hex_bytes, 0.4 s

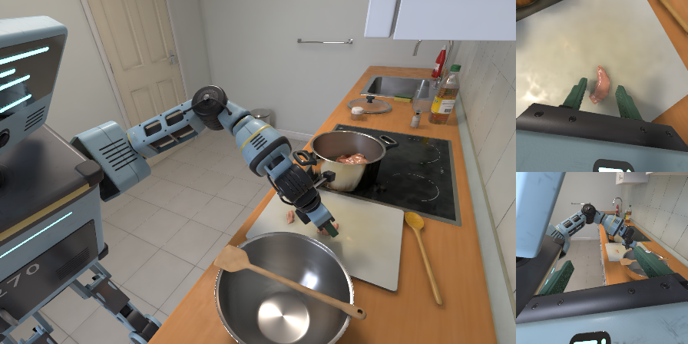R -349 215 189, 53 15 83, 84 -22 -49, 110. L 167 542 528, 49 85 17, 33 0 -95, 53. Camera 579, -3 55 83, 100 5 0

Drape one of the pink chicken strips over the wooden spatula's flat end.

8008007FF8008008000007F481E87680080080084C
